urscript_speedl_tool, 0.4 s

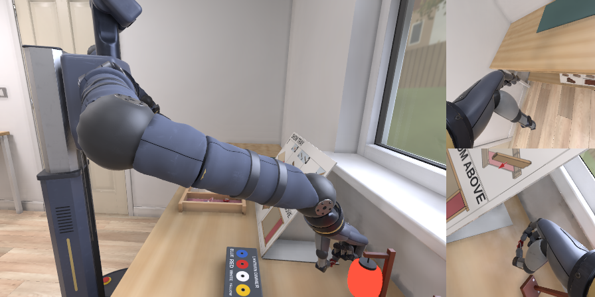R 242 357 409, 4 100 -5, 84 -1 54, 10, tips 17 29 106, 18 63 107, 6 45 64, -10 42 58, -22 41 52. L -333 244 1314, 0 100 0, -77 0 -64, 96, tips 15 12 123, 21 -106 124, 4 -106 126, -12 -107 122, -28 -104 103. Base. Camera 408, 0 24 97, 100 -2 0

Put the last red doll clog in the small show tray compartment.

speedl(in_tool([0.065, -0.113, -0.042, 0.00, 0.00, 0.00]), a=5) # right
rq_move(238) # right
set_thumb([0.000, 0.000, 0.000]) # right
set_index([0.000, 0.000, 0.000]) # right
set_middle([0.000, 0.000, 0.000]) # right
set_ring([0.000, 0.000, 0.000]) # right
set_little([0.000, 0.000, 0.000]) # right
speedl(in_tool([0.000, 0.000, 0.000, 0.00, 0.00, 0.00]), a=5) # left
rq_move(0) # left
set_thumb([0.000, 0.000, 0.000]) # left
set_index([0.000, 0.000, 0.000]) # left
set_middle([0.000, 0.000, 0.000]) # left
set_ring([0.000, 0.000, 0.000]) # left
set_little([0.000, 0.000, 0.000]) # left
set_base([0.000, 0.000, 0.000])
